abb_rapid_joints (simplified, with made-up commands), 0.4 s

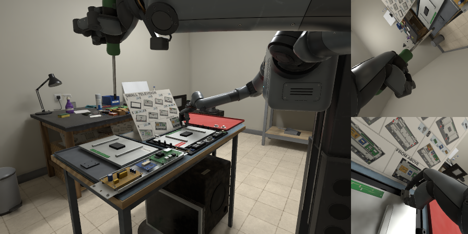R joints 14 62 -35 98 22 -59 72, 589 -416 32, 3 -1 -100, 87 -50 3, 7, tips 14 29 123, 25 62 125, 6 44 67, -13 40 58. L joints 119 144 -120 116 -43 21 39, 515 493 453, 88 45 -12, -44 89 13, 0, tips 23 -35 94, 25 -44 66, 6 -38 66, -13 -38 60. Torso joints 729. Base. Camera 195 796 370, 34 -91 -22, -94 -35 -1
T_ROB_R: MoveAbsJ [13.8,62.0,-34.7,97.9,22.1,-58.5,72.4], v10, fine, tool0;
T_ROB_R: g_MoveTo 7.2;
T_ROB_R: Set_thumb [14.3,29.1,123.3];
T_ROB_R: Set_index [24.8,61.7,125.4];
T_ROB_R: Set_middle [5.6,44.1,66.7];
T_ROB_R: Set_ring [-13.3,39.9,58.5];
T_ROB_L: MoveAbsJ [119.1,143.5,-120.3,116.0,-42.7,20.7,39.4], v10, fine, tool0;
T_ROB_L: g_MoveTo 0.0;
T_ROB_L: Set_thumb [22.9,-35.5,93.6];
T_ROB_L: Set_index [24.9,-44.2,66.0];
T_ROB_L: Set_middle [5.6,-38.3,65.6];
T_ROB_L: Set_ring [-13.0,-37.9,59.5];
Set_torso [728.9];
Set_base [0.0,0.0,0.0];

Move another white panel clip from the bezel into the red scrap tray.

T_ROB_R: MoveAbsJ [13.6,62.3,-34.5,98.6,22.3,-58.9,72.3], v10, fine, tool0;
T_ROB_R: g_MoveTo 0.0;
T_ROB_R: Set_thumb [19.8,45.2,118.7];
T_ROB_R: Set_index [23.3,42.8,118.5];
T_ROB_R: Set_middle [5.6,45.2,62.9];
T_ROB_R: Set_ring [-13.3,42.7,56.4];
T_ROB_L: MoveAbsJ [119.0,143.7,-120.2,116.0,-42.7,20.9,39.5], v10, fine, tool0;
T_ROB_L: Set_thumb [22.7,-36.1,93.7];
T_ROB_L: Set_index [24.8,-45.1,63.9];
T_ROB_L: Set_middle [5.6,-37.4,59.6];
T_ROB_L: Set_ring [-13.3,-37.8,59.5];
